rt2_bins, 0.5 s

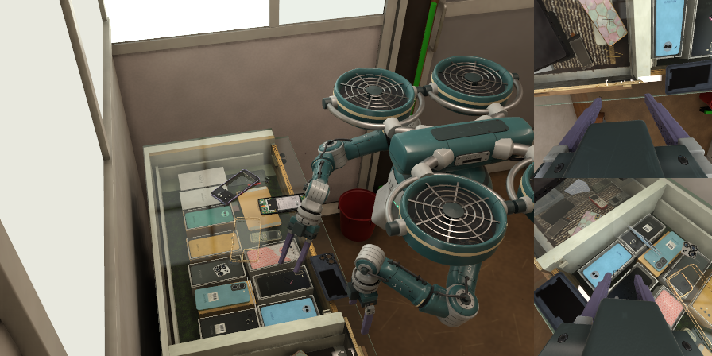R 459 55 49, 44 40 -81, 67 -74 0, 42. L 330 278 77, 0 0 -100, 0 -100 0, 80. Camera 737 997 1305, -16 -71 -68, -98 22 0

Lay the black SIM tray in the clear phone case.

0 135 140 119 131 125 141 121 128 128 128 128 128 128 0
